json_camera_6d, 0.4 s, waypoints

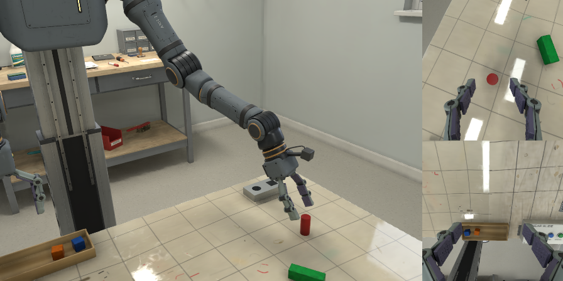R -365 144 650, 4 92 39, -86 23 -46, 106. L 229 171 942, 42 91 3, -64 32 -70, 66. Camera 604, -4 -92 -39
{"right": {"position": [-0.365, 0.144, 0.650], "rotation": [0.508, 0.314, -0.802, -0.861, 0.227, -0.456], "gripper": 0.106}, "left": {"position": [0.229, 0.171, 0.942], "rotation": [0.649, -0.273, -0.710, -0.635, 0.320, -0.703], "gripper": 0.066}}

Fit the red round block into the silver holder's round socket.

{"right": {"position": [-0.364, 0.144, 0.650], "rotation": [0.508, 0.314, -0.802, -0.861, 0.228, -0.456], "gripper": 0.106}, "left": {"position": [0.240, 0.198, 0.944], "rotation": [0.647, -0.276, -0.711, -0.635, 0.321, -0.703], "gripper": 0.050}}
